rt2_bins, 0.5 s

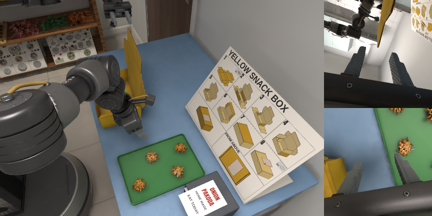R 609 -230 901, 32 0 -95, 0 -100 0, 60. L 651 174 1062, 1 -100 0, 100 1 -9, 45. Base. Camera 543 -665 1528, 20 61 -77, 95 -31 0

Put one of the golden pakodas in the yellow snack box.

0 202 86 114 127 143 126 116 128 128 128 128 128 128 150 128 128 128
